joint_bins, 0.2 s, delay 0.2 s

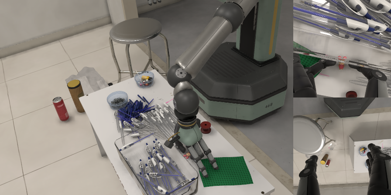R joints 144 24 -117 113 -70 44 85, 443 -105 722, 0 0 -100, 0 100 0, 126, tips 0 -75 145, 23 74 147, 0 74 147, -23 74 147. L joints 86 30 -145 21 -54 48 -157, 651 558 400, 4 1 -100, 22 -98 0, 28, tips 0 24 129, 23 -102 129, 0 -22 130, -23 -103 129. Torso joints 287. Camera 977 1179 1209, -26 -75 -61, -90 42 -14

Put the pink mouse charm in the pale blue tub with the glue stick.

128 128 128 128 128 128 128 255 128 128 128 128 128 128 128 128 128 128 128 128 128 128 128 128 128 128 128 52 128 127 128 128 128 128 128 130 128 128 128 128 128
